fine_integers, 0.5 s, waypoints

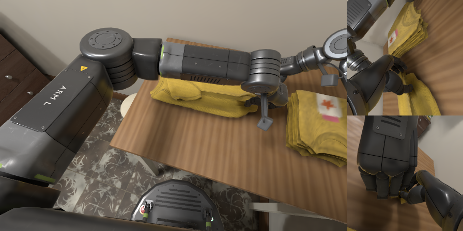R 524 -254 37, 0 0 -100, 27 96 0, 1, tips 17 41 123, 21 57 126, 4 57 125, -12 51 122, -27 53 109. L 447 -229 50, 32 8 -94, -9 99 5, 49, tips 15 -15 125, 21 -79 126, 4 -79 126, -13 -80 121, -28 -81 109. Base. Camera 140 6 477, 49 7 -87, 12 -99 -2
52389,-25415,3727,4335,31109,15,97,1665,4084,12318,2139,5705,12570,448,5656,12502,-1205,5094,12191,-2729,5262,10914,44668,-22907,4977,-1154,28058,893,4943,1465,-1456,12477,2085,-7879,12586,358,-7919,12560,-1251,-7978,12149,-2800,-8120,10948,0,0,0

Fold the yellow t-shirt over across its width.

52424,-25455,3762,4340,31109,15,0,1666,5255,11878,2019,4776,12219,401,5242,12349,-1206,5178,12191,-2714,5353,10915,44773,-22996,2192,-1144,28011,867,4977,1470,-1485,12476,2076,-7723,12585,361,-7950,12560,-1249,-8014,12150,-2791,-8056,10944,-7,3,2
